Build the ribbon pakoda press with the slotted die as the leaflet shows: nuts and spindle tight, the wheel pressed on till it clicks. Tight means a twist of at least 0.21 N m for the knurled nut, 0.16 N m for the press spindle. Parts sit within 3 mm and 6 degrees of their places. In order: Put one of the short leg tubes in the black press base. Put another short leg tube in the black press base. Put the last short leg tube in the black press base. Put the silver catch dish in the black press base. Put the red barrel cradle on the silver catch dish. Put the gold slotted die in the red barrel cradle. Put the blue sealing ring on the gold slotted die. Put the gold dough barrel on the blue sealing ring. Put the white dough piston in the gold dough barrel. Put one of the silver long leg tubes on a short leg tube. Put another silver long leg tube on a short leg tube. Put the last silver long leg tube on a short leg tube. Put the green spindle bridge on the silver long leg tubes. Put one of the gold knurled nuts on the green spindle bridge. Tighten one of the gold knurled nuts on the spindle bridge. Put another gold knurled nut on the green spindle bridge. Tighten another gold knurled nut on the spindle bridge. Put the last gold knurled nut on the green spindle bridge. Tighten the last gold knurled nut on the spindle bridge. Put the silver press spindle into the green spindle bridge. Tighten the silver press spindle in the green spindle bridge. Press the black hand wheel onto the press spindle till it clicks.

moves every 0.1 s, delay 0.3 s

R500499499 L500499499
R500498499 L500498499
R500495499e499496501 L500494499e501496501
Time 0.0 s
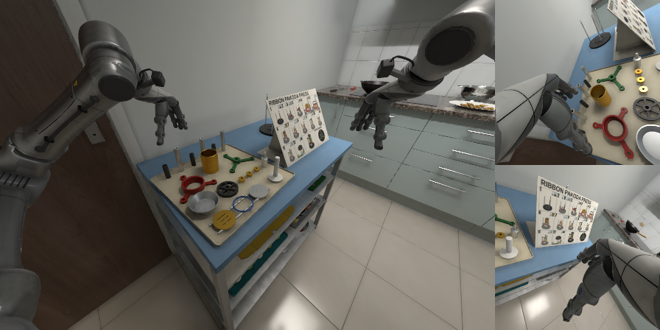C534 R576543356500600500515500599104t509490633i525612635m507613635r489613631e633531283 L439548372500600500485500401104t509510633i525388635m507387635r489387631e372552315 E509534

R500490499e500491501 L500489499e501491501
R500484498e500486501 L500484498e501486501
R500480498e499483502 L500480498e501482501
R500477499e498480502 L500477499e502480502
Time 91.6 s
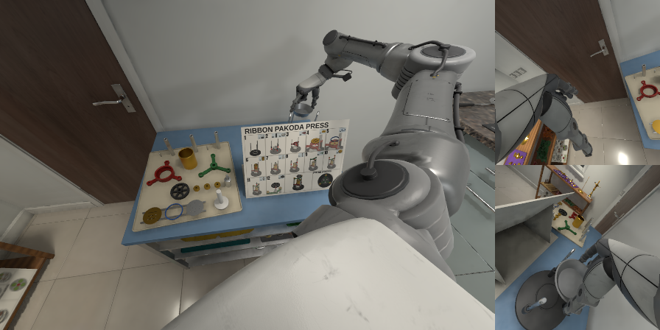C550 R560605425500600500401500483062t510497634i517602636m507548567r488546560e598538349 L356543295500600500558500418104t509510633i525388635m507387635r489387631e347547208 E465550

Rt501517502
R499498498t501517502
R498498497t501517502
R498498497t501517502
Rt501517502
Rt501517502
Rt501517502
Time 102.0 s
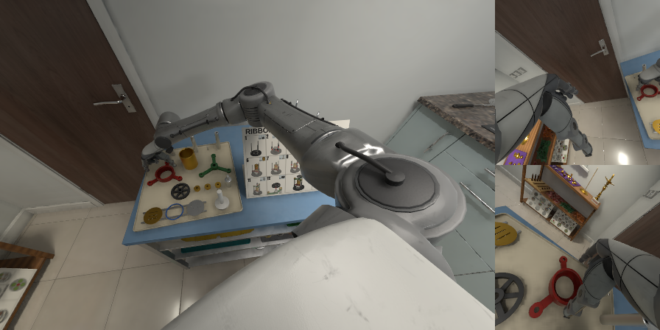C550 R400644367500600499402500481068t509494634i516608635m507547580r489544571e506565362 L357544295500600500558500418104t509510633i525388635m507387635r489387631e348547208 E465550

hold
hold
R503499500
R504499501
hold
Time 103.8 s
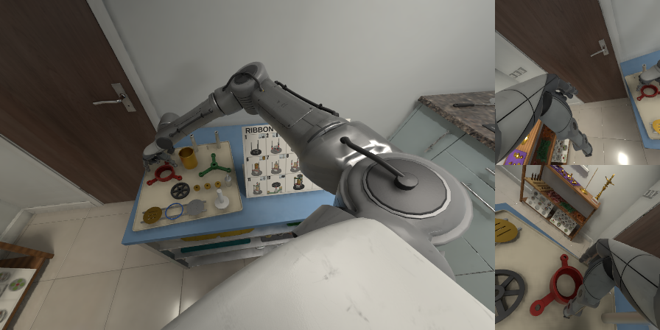C550 R400644367500600500402500482068t509494634i516608635m507547580r489544571e502552362 L357542295500600500558500418104t509510633i525388635m507387635r489387631e348546208 E465550

R502513498
R501516499
R501513499501500500500
R502508498
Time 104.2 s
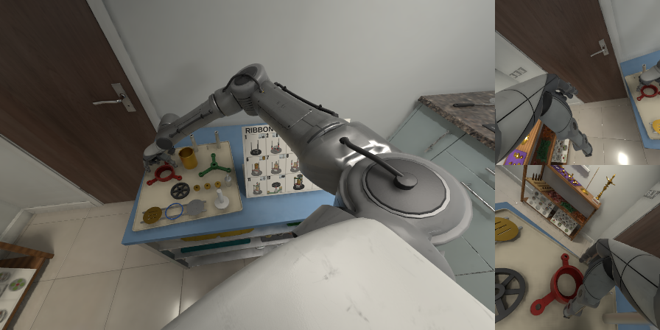C550 R400647367500600500402500481068t509494634i516608635m507547580r489544571e501555362 L357542295500600500558500418104t509510633i525388635m507387635r489387631e348546208 E465550

hold
hold
Rt500502500i500497500
Rt501505500i501493500
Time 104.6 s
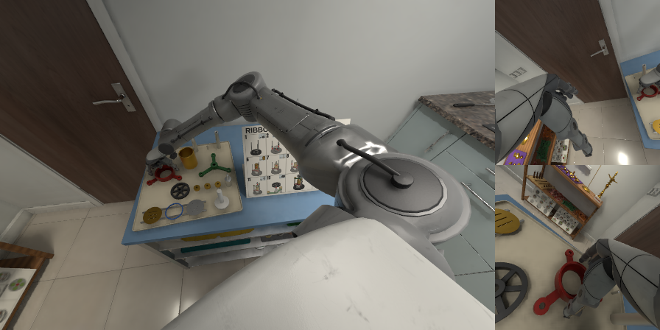C550 R400651367500600500402500481068t509494634i516608635m507547580r489544571e500558361 L357542295500600500558500418104t509510633i525388635m507387635r489387631e348546208 E465550

Rt501505500i500494500
Rt501505500i500494500
Rt501505500i500493500
Rt501506500i500493500
Rt501505500i500499500
Ri500495501
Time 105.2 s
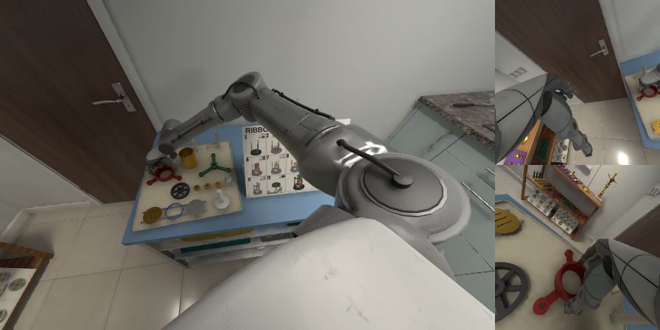C550 R400651367500600500402500481056t511501634i516598635m507547580r489544571e501557361 L357542295500600500558500418104t509510633i525388635m507387635r489387631e348546208 E465550

Rt500511501i500487501m500500498r500500498
Rt500517500i501480500m500500496r500500497
Rt500519501i501480500r500500497
Rt500520500m500500497r500500497
Rt500520500m500500497r500500497
Rt500519500m500500497r500500497
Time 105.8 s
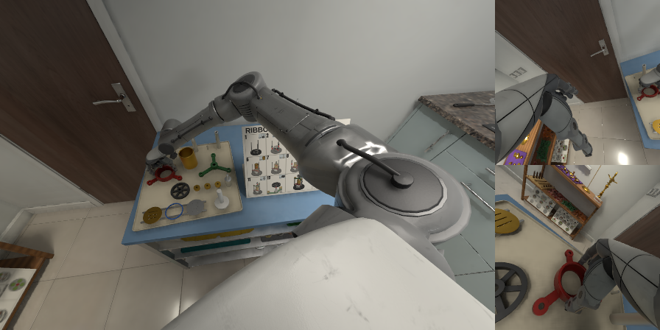C550 R400651367500600500402500480053t511503634i516597635m507547576r489544568e501557361 L357542295500600500558500418104t509510633i525388635m507387635r489387631e348546208 E465550

Rt500519500m500500497r500501497
Rt500519500m500500497r500501497
Rt500519500m500500497r500501497
Rt500519500m500500497r500501497
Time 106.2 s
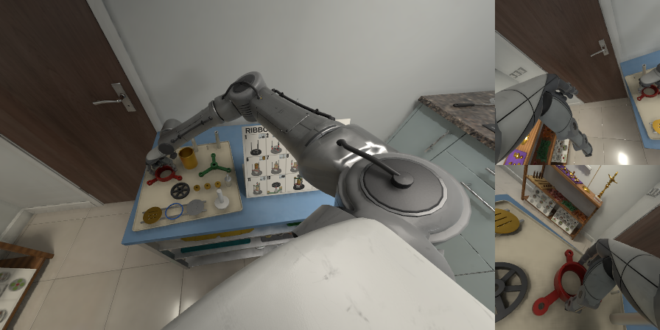C550 R400651367500600500402500480053t511503634i516597635m507547573r489544565e500557361 L357542295500600500558500418104t509510633i525388635m507387635r489387631e348546208 E465550

R501499498t500519500m500501497
Rt500519500r500501499
Rt500519500r500501499
Rt500519500
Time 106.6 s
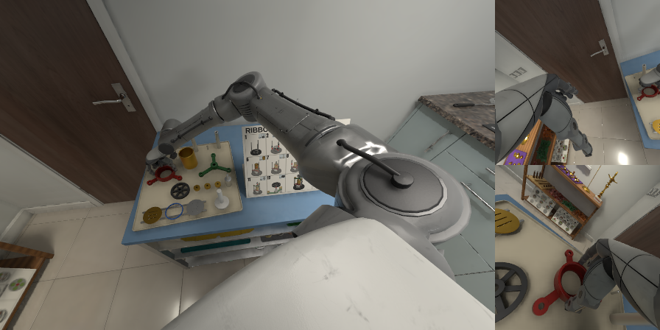C550 R400651367500600500402500481053t511503634i516597635m507548569r489545561e500557361 L357542295500600500558500418104t509510633i525388635m507387635r489387631e348546208 E465550

Rt500519500
R502494499t500519500
R502484499t500519500
R502470500t500519500e503481503
R503457499t500519500e504472504
R511448502t500519500e516468508
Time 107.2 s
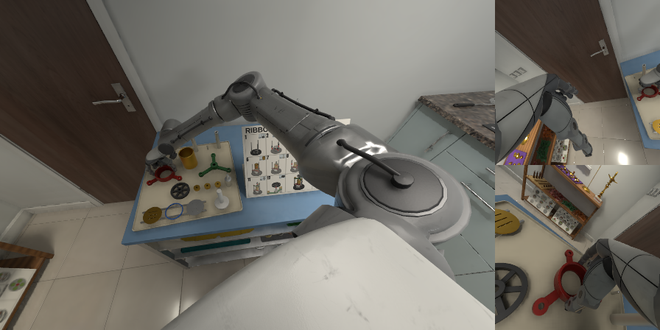C550 R400650367500600500402500481054t511503634i516597635m507549568r489546560e501556361 L357542295500600500558500418104t509510633i525388635m507387635r489387631e348546208 E465550

R525446507t500519500e528465510
R540452513499501500500t500519500e540469512
R552461518t500519500e550476512
R559473520t500519500e554482509
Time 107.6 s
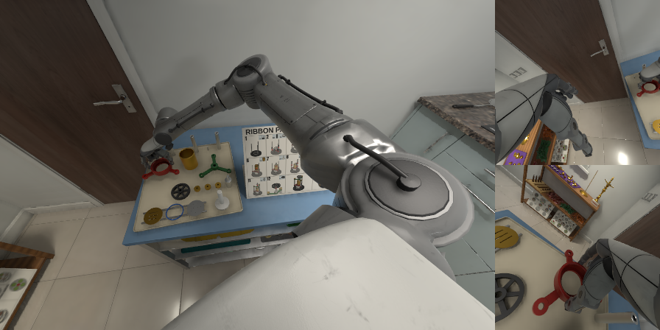C550 R403632368500600501402500481054t511503634i516597636m507549568r489546560e509541365 L357543295500600500558500418104t509510633i525388635m507387635r489387631e348547208 E465550

R563482521t500519500
R563484522500501499500t500519500
R564485522t500519500e556494499
R563485521499501499500t500519500e552495496
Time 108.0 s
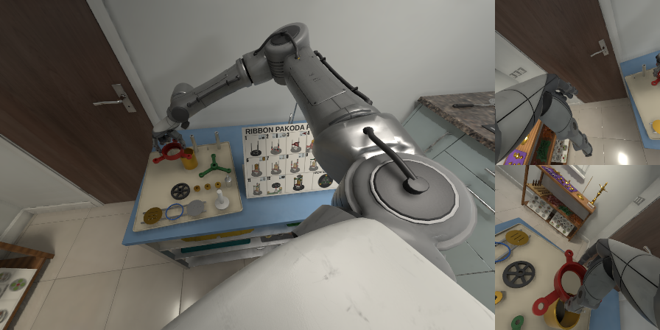C550 R424618375499600500402499482054t511503634i516597636m507549568r489546560e532532368 L357543295500600500558500418104t509510633i525388635m507387635r489387631e348547208 E465550

R564486521499502499500t500519500e551497493
R564486522t500519500e549497490
R564486522499501499500t500519500e545497488
R563485522499501499500t500519500e542497486
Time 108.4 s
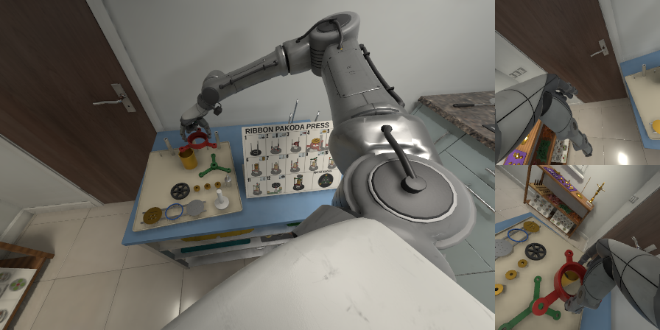C550 R450612385499600501401499483054t511503634i516597636m507549568r489546560e557528367 L357543295500600500558500418104t509510633i525388635m507387635r489387631e348547208 E465550

R563485522t500519500e540497484
R564486522499501499500t500519500e537498483
R563485521499502499500t500519500e532496483
R563485521t500519500e528495483
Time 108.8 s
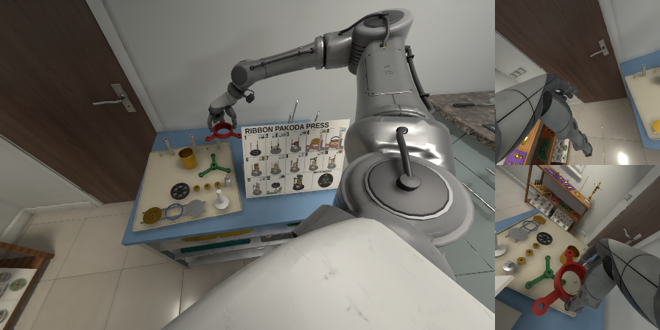C550 R477606394499600501401499485054t511503634i516597636m507549568r489546560e577526360 L356543295500600500558500418104t509510633i525388635m507387635r489387631e347547208 E465550

R563485522500501500500t500519500
R562485522t500519500
R563485522499501499500t500519500
R563485521t500519500
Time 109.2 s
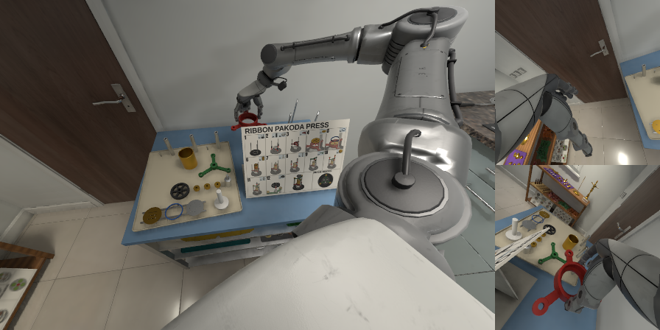C550 R503600404499600500401499487054t511503634i516597636m507549568r489546560e591524352 L356543295500600500558500418104t509510633i525388635m507387635r489387631e347547208 E465550

R563485521500501499500t500519500
R562485521500501499500t500519500e504498496
R561487520t500519500e500499499
R555490518500501499500t499519500e497502504
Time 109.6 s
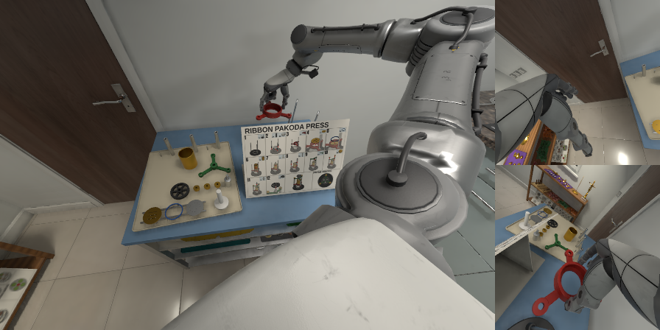C550 R530594414499600500401499488054t511503634i516597636m507549568r489546560e598524346 L356543295500600500558500418104t509510633i525388635m507387635r489387631e347547208 E465550

R546497515t499519500
R532504510t499520500
R515510504t499520500
R504510500t499520500
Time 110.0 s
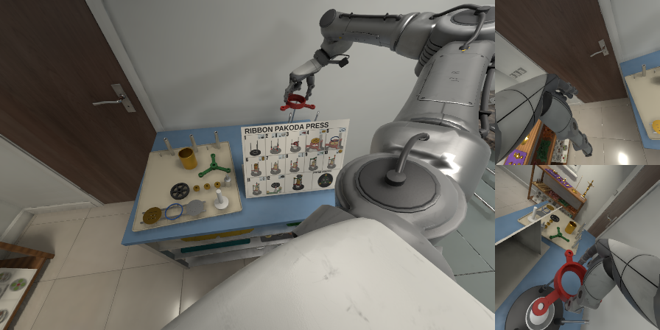C550 R554590422499600500401499490054t511503634i516597636m507549568r489546560e598524346 L356543295500600500558500418104t509510633i525388635m507387635r489387631e347547208 E465550

R500505499t499519500
R500500498t499519500
Rt499519500
Rt499519500
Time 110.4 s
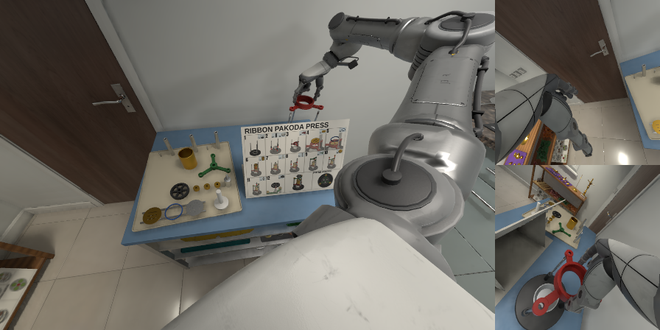C550 R560594425500600500401500490054t511503634i516597636m507549568r489546560e597526347 L356543295500600500558500418104t509510633i525388635m507387635r489387631e347547208 E465550

Rt499519500
Rt499519500
R498497498t499519500
Rt499519500
Rt499519500
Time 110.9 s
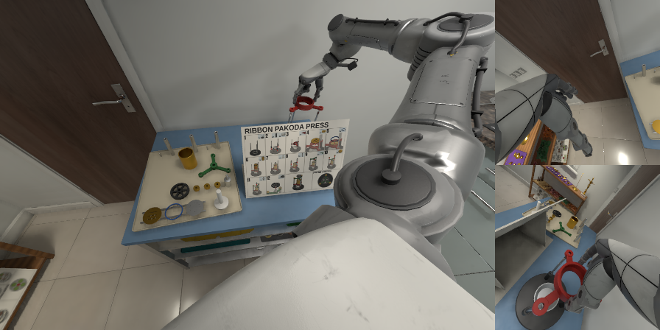C550 R560595425500600500401500490054t511503634i516597636m507549568r489546560e597526347 L356543295500600500558500418104t509510633i525388635m507387635r489387631e347547208 E465550

Rt499519500
R499498498t499519500
Rt499519500
R499500498t499519500
R499502498500499500500t499519500
R499503498t499519500
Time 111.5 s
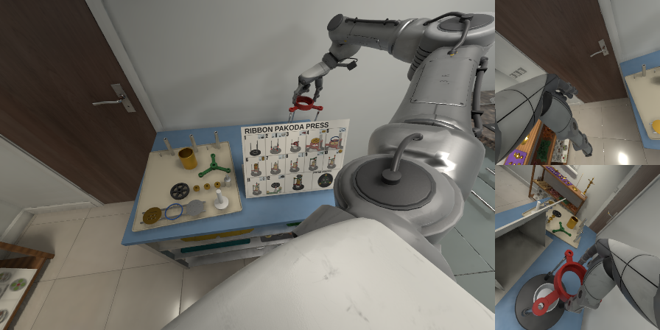C550 R559595424500600500401500490054t511503634i516597636m507549568r489546560e597526347 L356543295500600500558500418104t509510633i525388635m507387635r489387631e347547208 E465550

R499503499t499519500
R500502499t499519500
R500502498t499520500
R500502498t499519500
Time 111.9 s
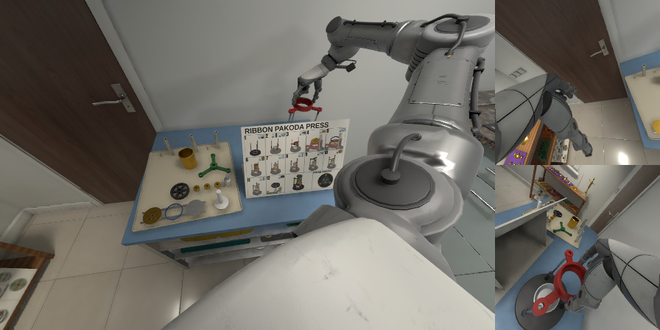C550 R559597425500600500401500489054t511503634i516597636m507549568r489546560e597527348 L356543295500600500558500418104t509510633i525388635m507387635r489387631e347547208 E465550

R499502498t499519500
R499502498t499519499i502481499
R500503498t499519499
R500503498t499520500
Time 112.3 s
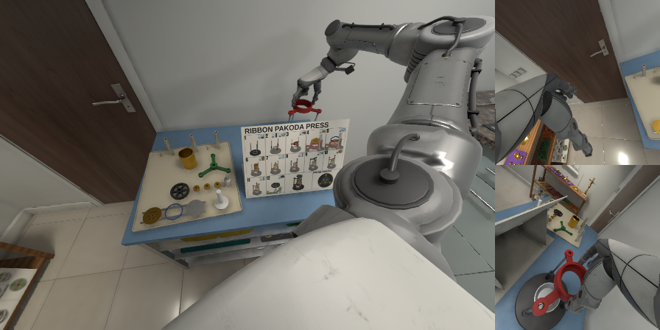C550 R559599425500600500401500489054t511503634i516597636m507549568r489546560e597528348 L356543295500600500558500418104t509510633i525388635m507387635r489387631e347547208 E465550

Rt499520500
Rt499520500
Rt499520500
Rt499520500i500482500
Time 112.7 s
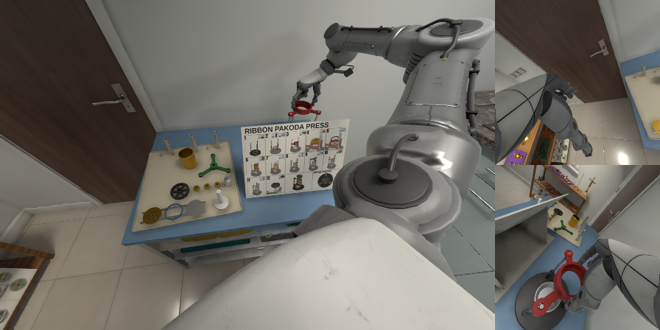C550 R559601424500600500401500489054t511502634i517596635m507549568r489546560e597528348 L356543295500600500558500418104t509510633i525388635m507387635r489387631e347547208 E465550

R500500498t499520500
R500509498t500520500
R499519499t500520500
R499529499t499519500
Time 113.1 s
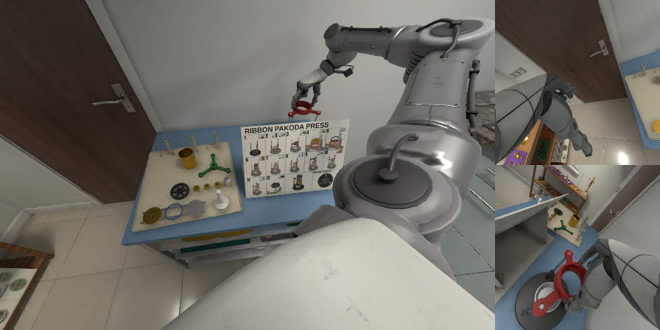C550 R559601424500600500401500489054t511503634i517596635m507549568r489546560e597528348 L356543295500600500558500418104t509510633i525388635m507387635r489387631e347547208 E465550

R500535498t499519500e491513509
R500537498t499520500
R499535498t499520500
R500536498t499520500
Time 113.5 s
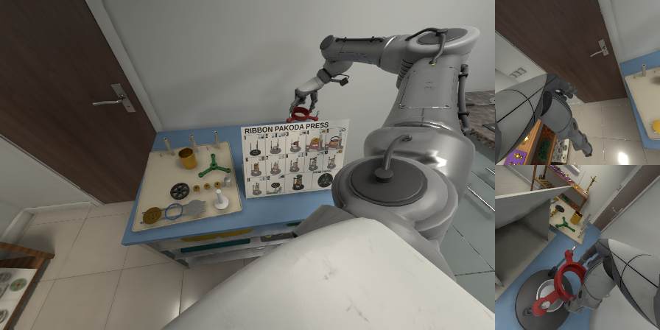C550 R559613425500600499401500489054t511503634i516596636m507549568r489546560e594533351 L356543295500600500558500418104t509510633i525388635m507387635r489387631e347547208 E465550

R500533498t500520500
R500525498t499520500e495520505
R500515498t499520500e499517502
R500505498t499520500
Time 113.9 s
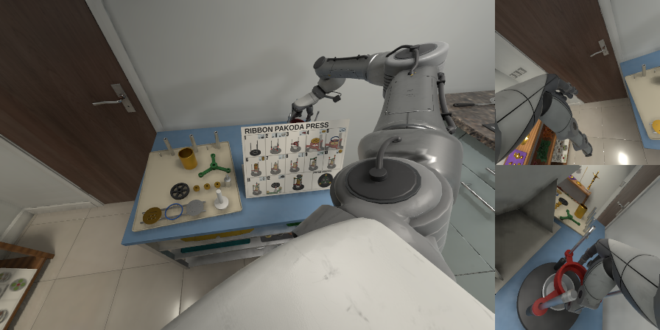C550 R559629425500600499401500489054t511503634i516596636m507549568r489546560e591541354 L356543295500600500558500418104t509510633i525388635m507387635r489387631e347547208 E465550

R500499498t500520500
Rt499519499i501481499
Rt499519499
R499499498t500513500i501487500
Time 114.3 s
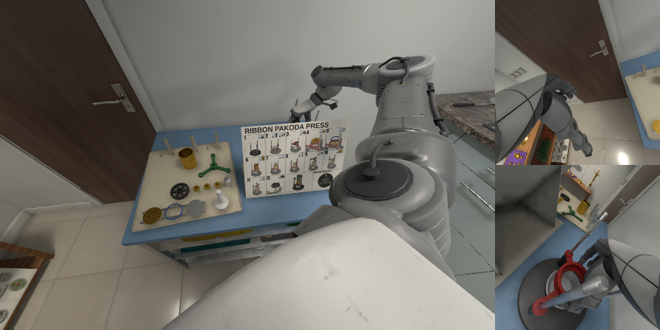C550 R559634425500600500401500489053t511503634i516597636m507549568r489546560e592545354 L356543295500600500558500418104t509510633i525388635m507387635r489387631e347547208 E465550

Rt500503500i500497500
Rt500500501i500501500
Ri500501500
Rt500500501i500501500
Ri500501500
Rt500497500i500504501
Rt499494499i500508500m500499504r500498504
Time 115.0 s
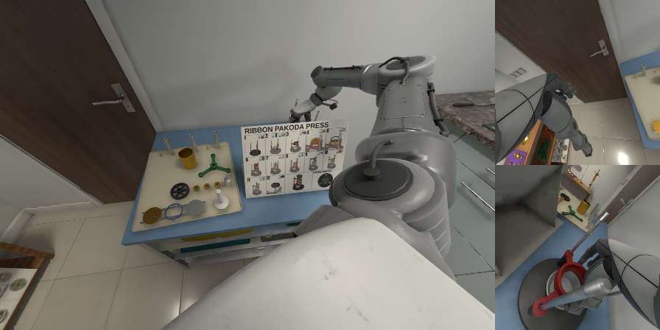C550 R559634424500600500401500489057t510500634i516598635m507549568r489546560e592545354 L356543295500600500558500418104t509510633i525388635m507387635r489387631e347547208 E465550

Rt499494499m500498508r500499506
R500498499t500497500m500498508r500499507
R500495499m500500507r500499506
R500486499t500501500m500501505r500499505
R500475498
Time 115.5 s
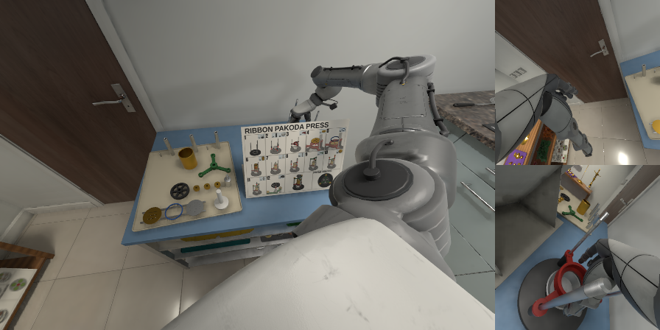C550 R559634425500600500401500489066t509494634i516606635m507546575r489545566e592545354 L356543295500600500558500418104t509510633i525388635m507387635r489387631e347547208 E465550

R500461498r500500502
R500450498
R499440499
R499435499t501503500i500497500e503474493
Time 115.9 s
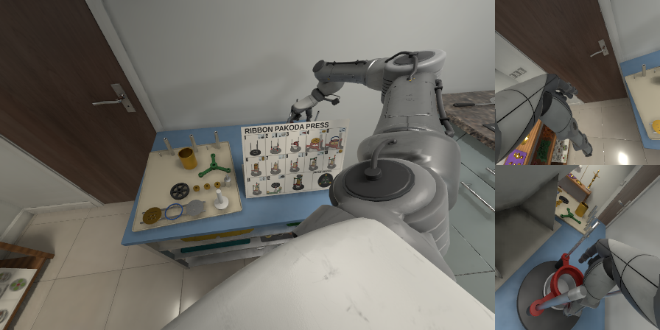C550 R559624424500600500401500489065t510495634i516606635m507547580r489544570e594540352 L356543295500600500558500418104t509510633i525388635m507387635r489387631e347547208 E465550

R500432499500499500500t501506500i500493500
R496433496t502509500i500490500
R487438489499497500500t502510500i500490500
R474448480499494500500t502511500i500490500
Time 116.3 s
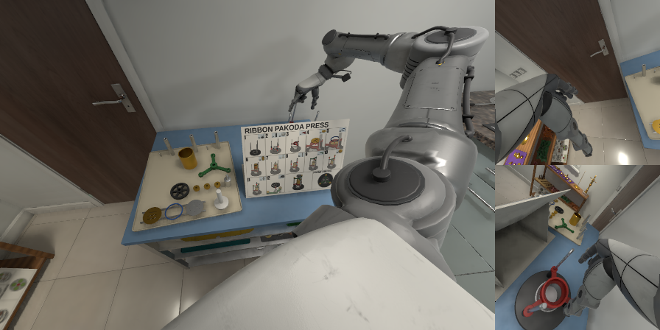C550 R559597425500600501401500488061t510498634i516603635m507547580r489544571e598528348 L356543295500600500558500418104t509510633i525388635m507387635r489387631e347547208 E465550

R459466471500492500500t502511500i500494500
R449484464500490500500t501505500i500495500
R445497461499489500500t501504500i500496500e498495500
R444504460499489501500t500502500i500495500e494497505
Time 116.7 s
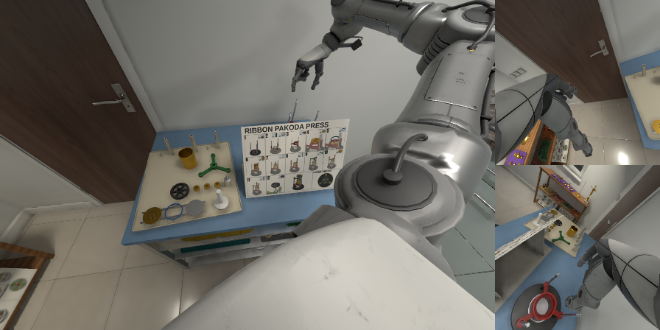C550 R549576417500600501402501481042t512511634i516590635m507547580r489544571e600522344 L356543296500600500558500418104t509510633i525388635m507387635r489387631e347547208 E465550

R444507460499488501500t500498500i500499500e491500508
R444508460499487501500t500501500e487503512
R444508460500486501500t500503500i500495500e482504516
R444507460500485501500t500498500i500501500e478506519
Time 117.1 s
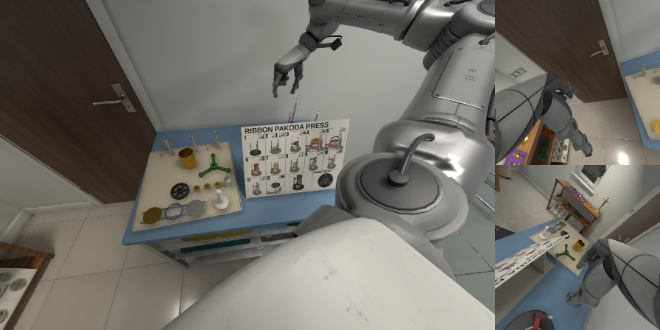C550 R526577401501600500406501465036t513514634i516586635m507547580r489544571e599520344 L356543296500600500558500418104t509510633i525388635m507387635r489387631e347547208 E465550

R444507460499485501500t500500501i500501500e474507521
R444508460499485501500t500499500e468506523
R445508460499484501500e463506524
R445507460500484501500t500501500e459507524
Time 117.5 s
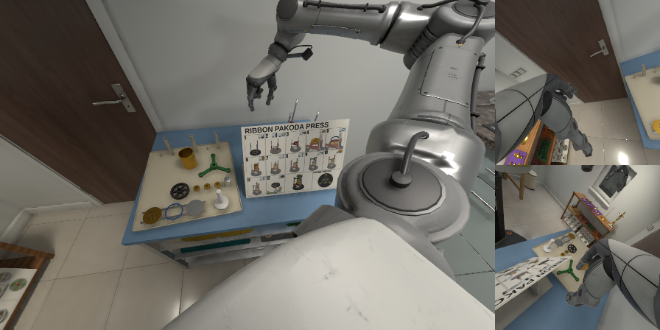C550 R502580385501600501416501446037t512513634i516586635m507547580r489544571e591522351 L356543296500600500558500418104t509510633i525388635m507387635r489387631e347547208 E465550

R445507460500484501500e454509524
R445507460500485501500e450508522
R445507460499485501500e445509520
R445507460500485501500e441510517
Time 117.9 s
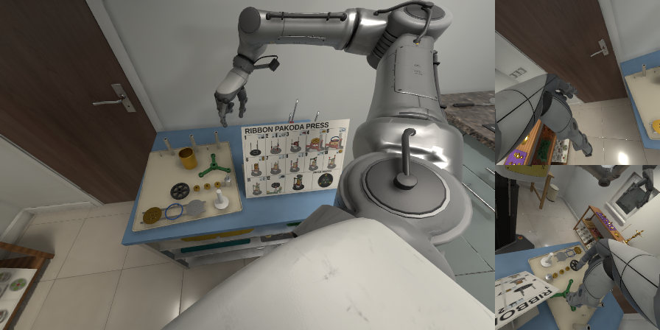C550 R478583368501600501431501428037t513514634i516587635m507547580r489544571e575524360 L356543295500600500558500418104t509510633i525388635m507387635r489387631e347547208 E465550

R446507461500485501500e439510513
R446507461500485501500e435510509
R446507461500486501500e433510504
R447507461500487501500e433510499
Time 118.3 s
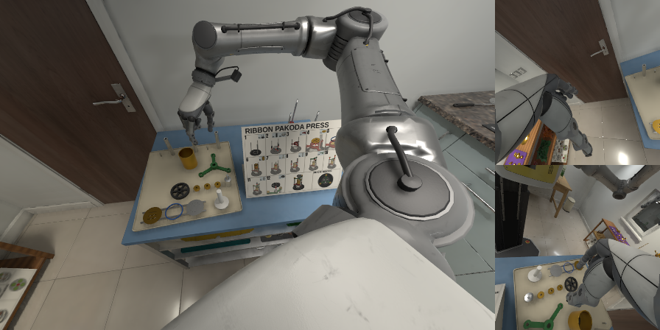C550 R455587351501600501449501414036t513515634i516587635m507547580r489544571e550527367 L356543295500600500558500418104t509510633i525388635m507387635r489387631e348546208 E465550

R447507461500488501500e432511494
R447508461500488501500e433513489
R447512461500489501500e432513483
R450520464500491501500e436517479
